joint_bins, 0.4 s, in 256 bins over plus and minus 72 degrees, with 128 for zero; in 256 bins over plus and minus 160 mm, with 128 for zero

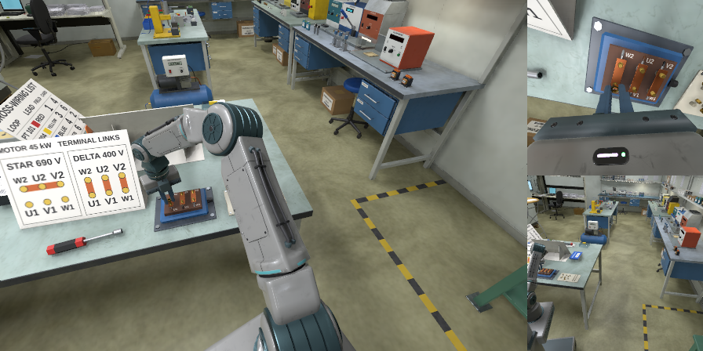R joints 13 52 37 82 -34 58 -151, 651 104 87, 0 0 -100, 7 -100 0, 12. Torso joints 556. Base. Camera -5 108 723, 63 -38 -68, -51 -86 0

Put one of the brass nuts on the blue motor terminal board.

128 129 127 128 127 127 128 0 128 128 128 128
